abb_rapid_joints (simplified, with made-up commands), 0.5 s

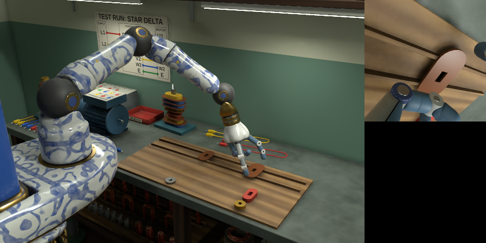R joints -5 70 -51 89 51 36 31, 517 -330 34, 0 -36 -93, 1 -93 36, 100, tips 0 27 98, 63 36 146, -64 37 146. Torso joints 588. Base. Camera -528 -857 693, 73 55 -39, 59 -81 -3
MoveAbsJ [-5.0,69.8,-51.4,88.7,50.8,36.0,30.8], v10, fine, tool0;
g_MoveTo 99.7;
Set_thumb [0.0,27.1,97.6];
Set_index [63.3,36.5,146.3];
Set_middle [-63.6,36.7,146.1];
Set_torso [587.6];
Set_base [0.0,0.0,0.0];

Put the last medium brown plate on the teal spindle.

MoveAbsJ [-4.5,72.3,-50.3,87.3,51.4,34.7,32.0], v50, fine, tool0;
g_MoveTo 100.0;
Set_thumb [0.0,27.5,99.6];
Set_index [63.0,36.4,146.4];
Set_middle [-63.3,36.6,146.2];
Set_base [0.0,-0.1,0.0];
